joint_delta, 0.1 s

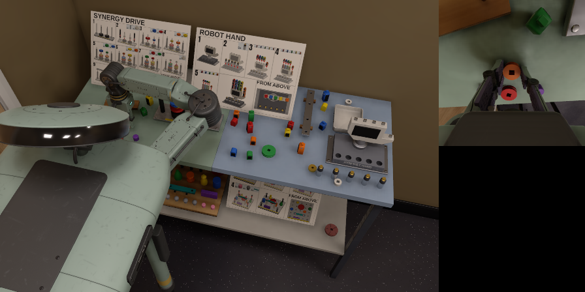R joints 34 104 -87 116 -76 86 -94, 623 184 23, 0 0 -100, -8 -100 0, 32. Torso joints 575. Base. Camera -271 -419 1175, 60 15 -79, 25 -97 0

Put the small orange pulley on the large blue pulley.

R506517530487529522489468 B500500500
